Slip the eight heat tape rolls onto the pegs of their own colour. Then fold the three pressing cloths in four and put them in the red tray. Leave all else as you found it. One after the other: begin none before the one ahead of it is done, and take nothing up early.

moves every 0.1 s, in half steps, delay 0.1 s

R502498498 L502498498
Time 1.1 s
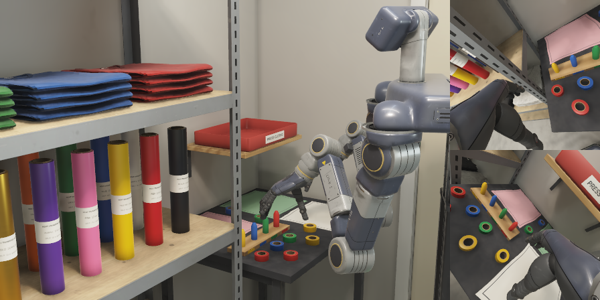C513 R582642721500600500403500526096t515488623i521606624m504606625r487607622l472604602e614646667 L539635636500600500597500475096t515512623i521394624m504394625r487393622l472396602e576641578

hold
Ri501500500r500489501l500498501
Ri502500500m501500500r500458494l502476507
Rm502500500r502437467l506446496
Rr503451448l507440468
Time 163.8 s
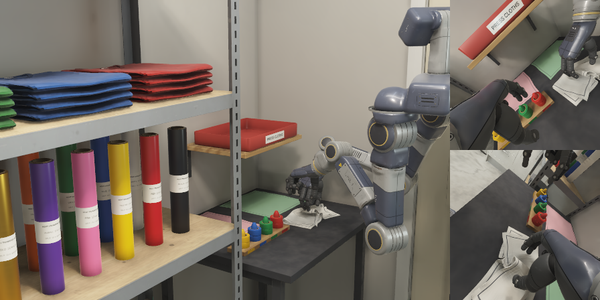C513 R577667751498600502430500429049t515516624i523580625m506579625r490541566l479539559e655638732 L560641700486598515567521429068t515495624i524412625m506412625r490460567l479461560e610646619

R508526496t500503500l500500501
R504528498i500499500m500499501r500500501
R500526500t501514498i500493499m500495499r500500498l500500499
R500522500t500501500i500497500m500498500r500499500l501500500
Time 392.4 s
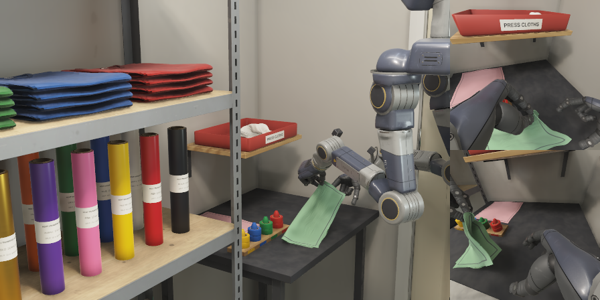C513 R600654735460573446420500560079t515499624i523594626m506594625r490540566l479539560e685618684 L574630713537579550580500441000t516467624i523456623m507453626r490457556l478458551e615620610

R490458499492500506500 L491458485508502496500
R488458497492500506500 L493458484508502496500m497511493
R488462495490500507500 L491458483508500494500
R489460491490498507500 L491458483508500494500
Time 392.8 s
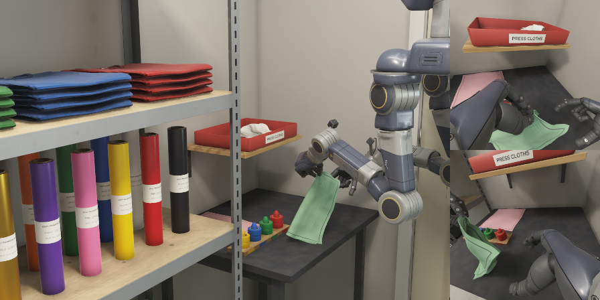C513 R597645734456568442420500560080t515499624i523594626m506594625r490540566l479539560e684618686 L572621710540574554580500440000t516467624i523456623m508453626r490457556l478458551e615621612

R490458493492500506500 L491456485508500496500
R488460493492500506500 L491456487510500495500
R488462495492500506500 L491458485510500493500
R490466495492500504500 L491462485508500494500
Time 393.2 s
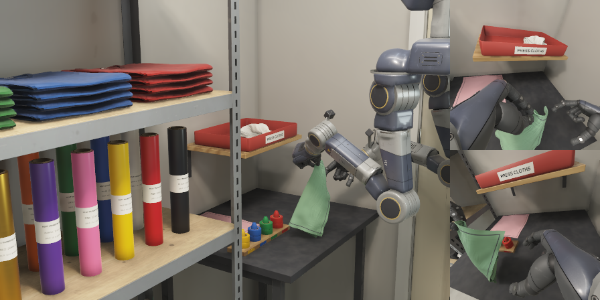C513 R594636733453562437420500560080t515499624i523594626m506594625r490540566l479539560e683619688 L570612707543569558580500440000t516467624i523456623m507453626r490457556l478458551e614621615

R494470494492500504500 L491466489506500496500
R496478496 L494474492504500498500
R498484498496500502500 L496482492504500498500t501478492
R500490498498500502500 L498490494
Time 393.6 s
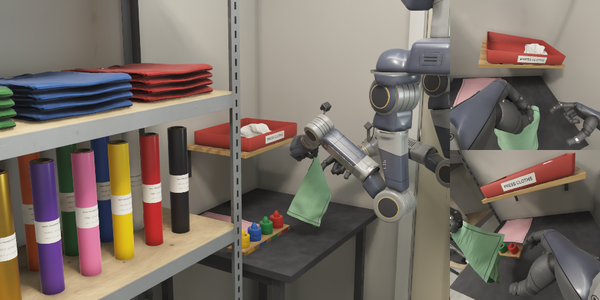C513 R593630732452558435420500560080t515499624i523594626m506594625r490540566l479539560e682619689 L568605705545565561580500440000t517465624i522458623m507454625r490457556l478458551e613621619

hold
L502498500
hold
hold
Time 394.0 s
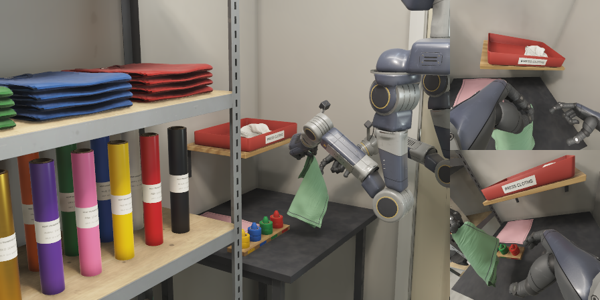C513 R592629732451558434420500560080t515499624i523594626m506594625r490540566l479539560e682619689 L567604705545564562580500440000t517464624i523456623m507454625r490457556l478458551e613621619

hold
hold
hold
hold
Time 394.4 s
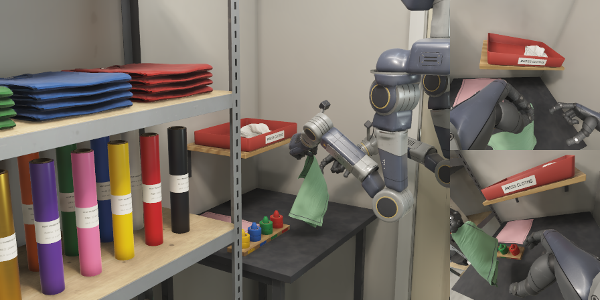C513 R592629732451557434420500560080t515499624i523594626m506594625r490540566l479539560e682619689 L567604705546564562580500440000t518464624i523456623m507454625r490457556l478458551e613621619

hold
hold
hold
hold
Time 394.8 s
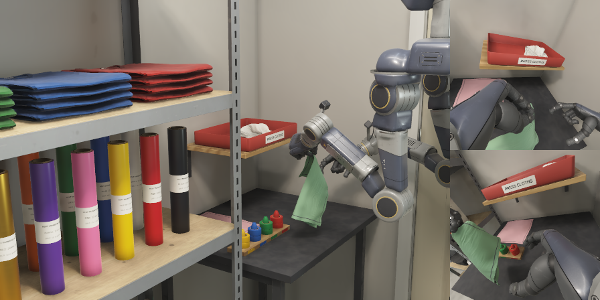C513 R592629732451557434420500560080t515499624i523594626m506594625r490540566l479539560e682619689 L568604705546564562580500440000t518464624i523456624m507454625r490457556l478458551e613621619

hold
hold
hold
hold
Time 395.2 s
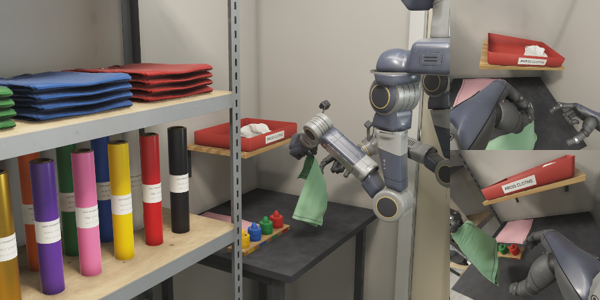C513 R592629732451557434420500560080t515499624i523594626m506594625r490540566l479539560e682619689 L568604705546564562580500440000t518464624i523456624m507454625r490457556l478458551e613621619

hold
hold
hold
hold
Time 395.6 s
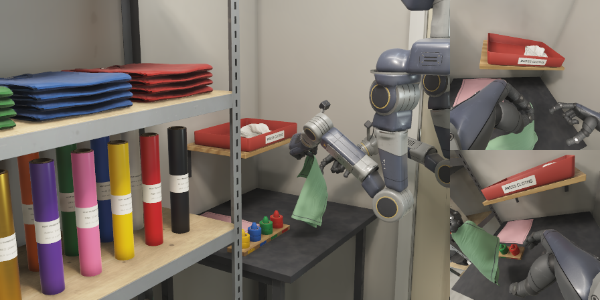C513 R592629732451557434420500560080t515499624i523594626m506594625r490540566l479539560e682619689 L568604705546564562580500440000t518464624i523456624m507454625r490457556l478458551e613621619

hold
hold
hold
hold
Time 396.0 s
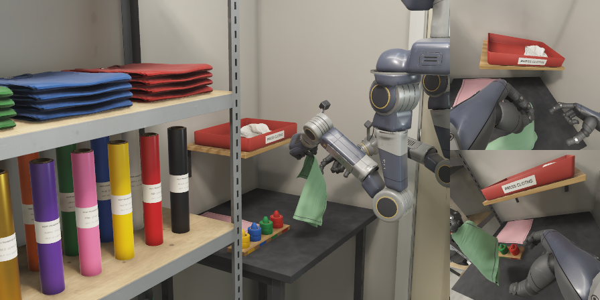C513 R592629732451557434420500560080t515499624i523594626m506594625r490540566l479539560e682619689 L568604705546564562580500440000t518464624i523456624m507454625r490457556l478458551e613621619

hold
hold
hold
hold
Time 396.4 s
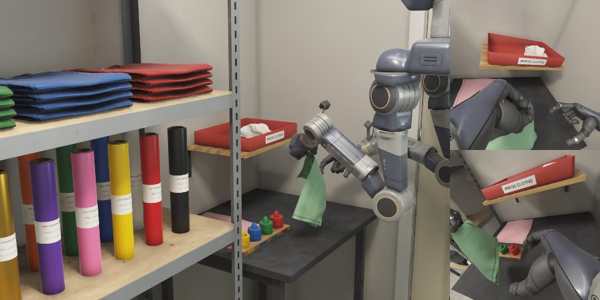C513 R592629732451557434420500560080t515499624i523594626m506594625r490540566l479539560e682619689 L568604705546564562580500440000t518464624i523455624m507454625r490457556l478458551e613621619

hold
hold
hold
hold
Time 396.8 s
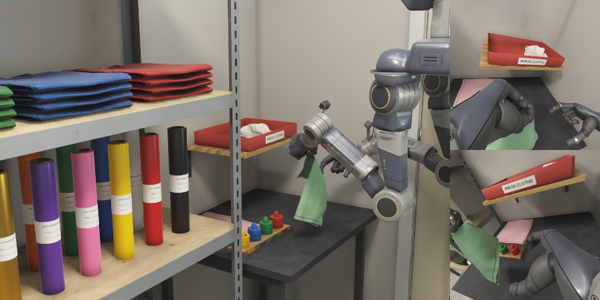C513 R592629732451557434420500560080t515499624i523594626m506594625r490540566l479539560e682619689 L568604705546564562580500440000t518464624i523455624m507454625r490457556l478458551e613621619

hold
hold
hold
hold
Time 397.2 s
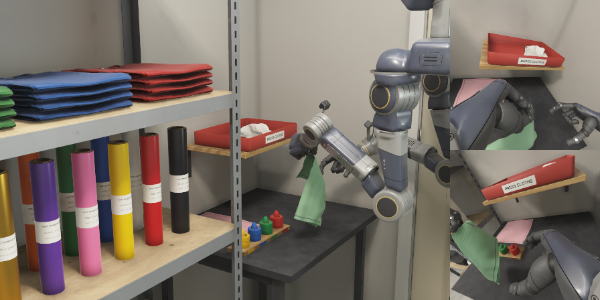C513 R592629732451557434420500560080t515499624i523594626m506594625r490540566l479539560e682619689 L568604705546564562580500440000t518464624i523455624m507454625r490457556l478458551e613621619

hold
hold
hold
Lm498509495
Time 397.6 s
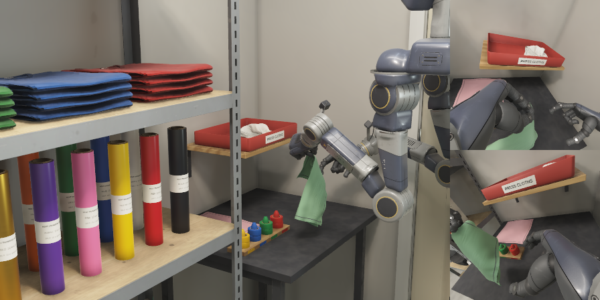C513 R592629732451557434420500560080t515499624i523594626m506594625r490540566l479539560e682619689 L568604705546564562580500440000t518464624i524455624m507455625r490457556l478458551e613621619

hold
hold
hold
hold
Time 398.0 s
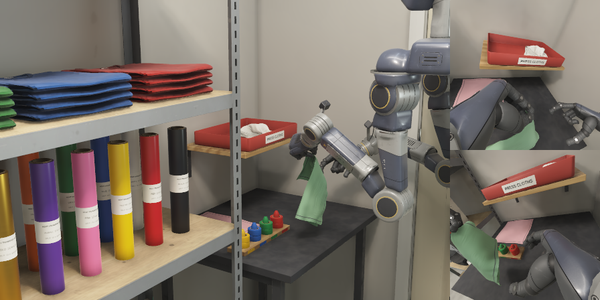C513 R592629732451557434420500560080t515499624i523594626m506594625r490540566l479539560e682619689 L568604705546564562580500440000t518463624i524455624m505456624r490457556l478458551e613621619

hold
hold
hold
hold
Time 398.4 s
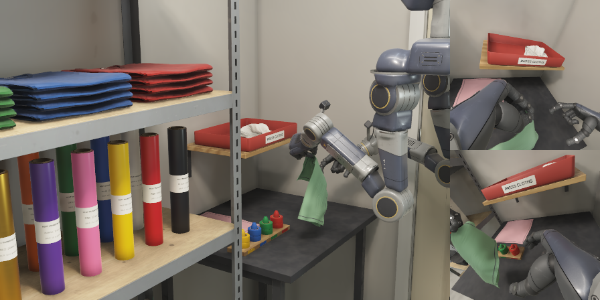C513 R592629732451557434420500560080t515499624i523594626m506594625r490540566l479539560e682619689 L568604705546564562580500440000t518463624i524455624m505456624r490457556l478458551e613621619

hold
hold
hold
hold
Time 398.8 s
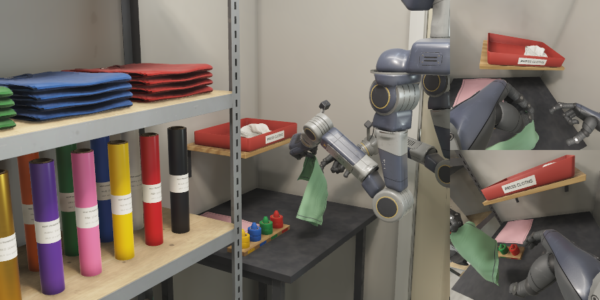C513 R592629732451557434420500560080t515499624i523594626m506594625r490540566l479539560e682619689 L568604705546564562580500440000t518463624i524455624m505456624r490457556l478458551e613621619

hold
hold
hold
L502498498498506500500
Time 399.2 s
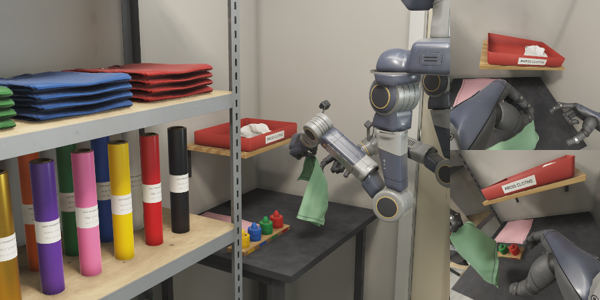C513 R592629732451557434420500560080t515499624i523594626m506594625r490540566l479539560e682619689 L568604705546564562580500440000t518463624i524455624m505456624r490457556l478458551e613621619

L502498500498514502500
L500496500498520504500
L500498500498524506500
L500498500498526506500
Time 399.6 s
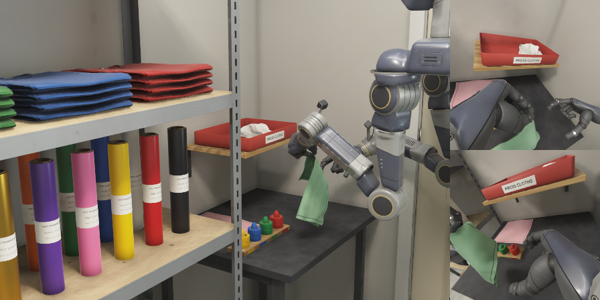C513 R592629732451558434420500560080t515499624i523594626m506594625r490540566l479539560e682619689 L568604705552566554571501430000t518463624i524455624m505456624r490457556l478458551e609621625

L500498500498526506500
L500496502498528506500
L500498502496528506500
L500498502496526506500
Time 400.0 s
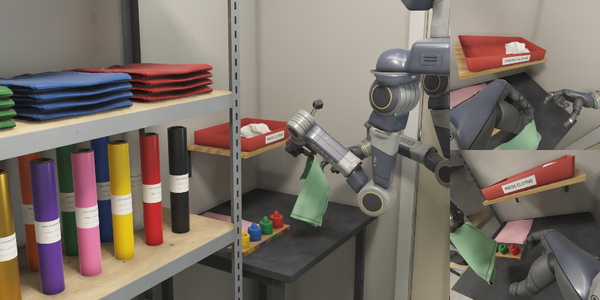C513 R592629732451558434420500560080t515499624i523594626m506594625r490540566l479539560e682619689 L568604705559570541555503417000t518463624i524455624m505456624r490457556l478458551e603620632

L502498502498526506500
L504498500498526506500e476490534
L504498500496526506500
L504496502496526506500
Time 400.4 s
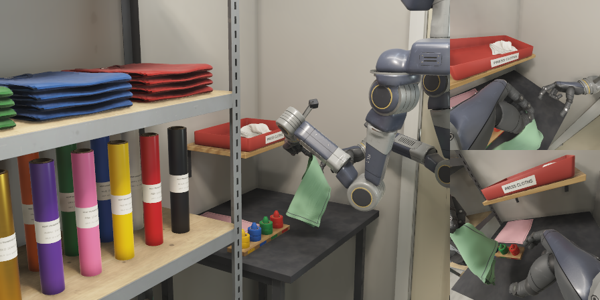C513 R592629732451557434420500560080t515499624i523594626m506594625r490540566l479539560e682619689 L568604705562573528538503407000t518463624i524455624m505456624r490457556l478458551e597618639

L502496502498526506500
L502496502498526506500
L504498502496528506500
L504498500496526506500
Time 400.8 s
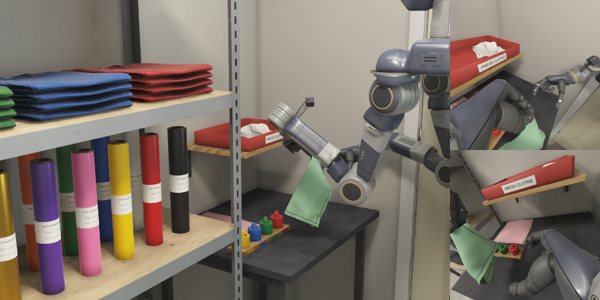C513 R592629732451558434420500560080t515499624i523594626m506594625r490540566l479539560e682619689 L569604705563576514518503402000t518463624i524455624m505456624r490457556l478458551e592615644

L502498500498526506500e468486508
L502498502498526506500e459488492
L502498502498526506500e453488487
L502498500498524504500e457488487
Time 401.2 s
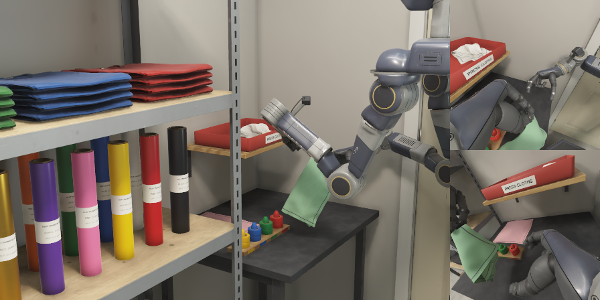C513 R592630732451557434420500560080t515499624i523594626m506594625r490540566l479539560e682619689 L569604705561580500498501400000t518463624i524455624m505456624r490457556l478458551e583612644

L502498500498520504500e463486490
L502498500498514504500
L502498500498510502500e480492495
L502500500500506500500
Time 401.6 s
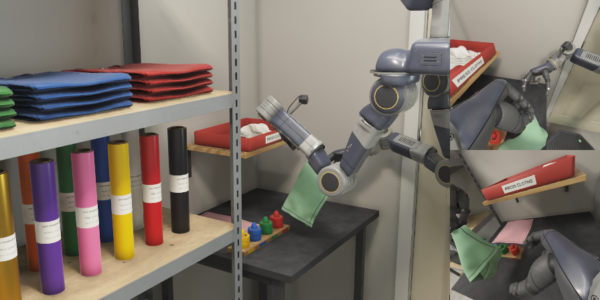C513 R592630732451557434420500560080t515499624i523594626m506594625r490540566l479539560e682619689 L569604705558581491486499401000t518463624i524455624m505456624r490457556l478458551e577610643

hold
hold
L502498498
hold
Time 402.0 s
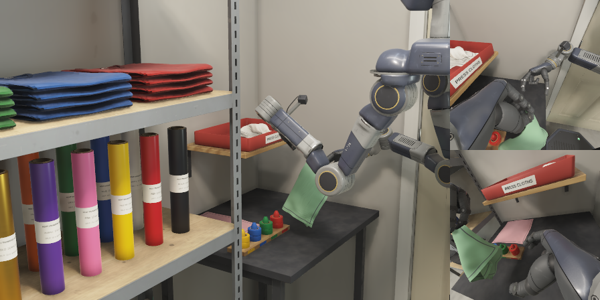C513 R592629732451557434420500560080t515499624i523594626m506594625r490540566l479539560e682619689 L569604705558581491485500401000t518463624i524455624m505456624r490457556l478458551e577610642

hold
hold
L502498500
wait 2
L502498498
